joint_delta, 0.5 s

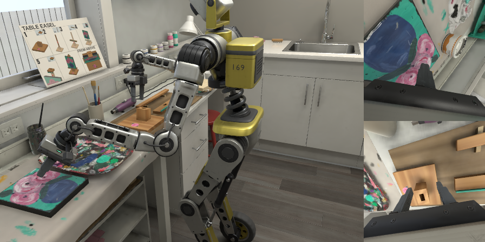R joints 53 16 -50 85 -124 102 52, 485 -56 122, 1 17 -99, -2 -98 -17, 60. L joints 8 26 31 92 10 -71 -78, 447 592 85, 51 44 -74, 56 48 67, 0. Torso joints 410. Base. Camera -344 1146 617, 40 -82 -40, -91 -42 -4

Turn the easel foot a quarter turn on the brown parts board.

R458518437593498469589500 L500499500498499502500500 T502 B500500500
